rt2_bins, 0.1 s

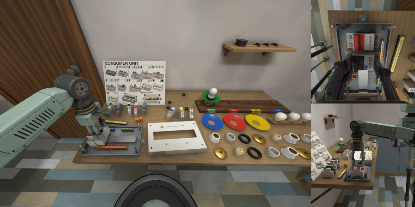R 516 258 92, 0 0 -100, 100 -1 0, 44. Base. Head 0 42. Camera 240 0 516, 74 0 -67, 0 -100 0

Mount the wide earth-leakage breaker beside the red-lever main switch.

0 129 130 126 128 128 128 181 128 128 128 128 128
